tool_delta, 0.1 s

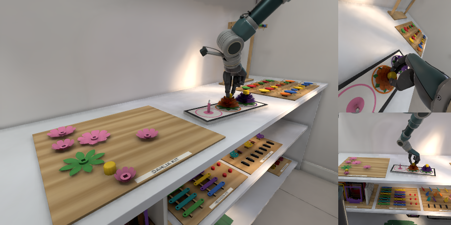R 250 183 721, 0 100 0, 57 0 82, 19, tips 14 29 124, 24 62 125, 6 63 125, -10 43 56, -22 42 51. Base. Camera 261, -1 35 94, 100 2 0

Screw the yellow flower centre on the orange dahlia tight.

R499500500500500515485t502511497i499495498m500494498r500500500l500500500 B500500500
